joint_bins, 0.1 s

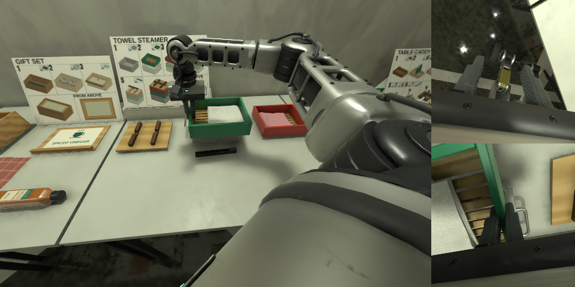R joints 94 48 -92 86 -87 91 73, 502 -269 149, -1 0 -100, 57 82 0, 9. L joints 105 70 -83 126 -74 103 -108, 330 265 233, 0 0 -100, 23 -97 0, 55. Torso joints 434. Base. Head -40 46. Camera 102 -52 459, 53 -45 -72, -64 -77 0

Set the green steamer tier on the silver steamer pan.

127 123 128 113 127 128 118 0 128 128 128 128 128 128 128 128 128 128 128 128 128 128
